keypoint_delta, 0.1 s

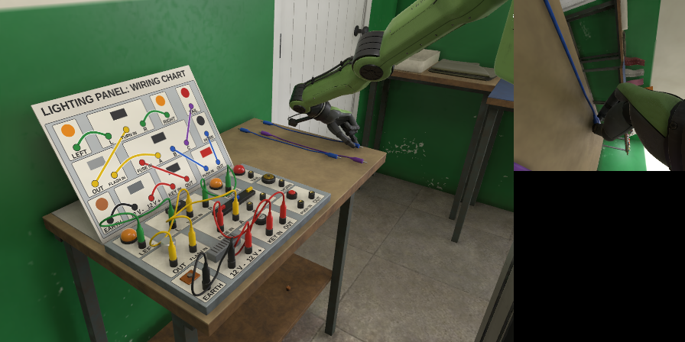R 302 499 1131, 58 70 -42, 59 -1 80, 0, tips 15 39 123, 15 60 126, 6 44 67, -10 41 58. Camera 1332, 0 47 88, 100 -1 0

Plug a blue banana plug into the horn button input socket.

R499503499500500498500501498t503524489i506469485m500500497r500500498
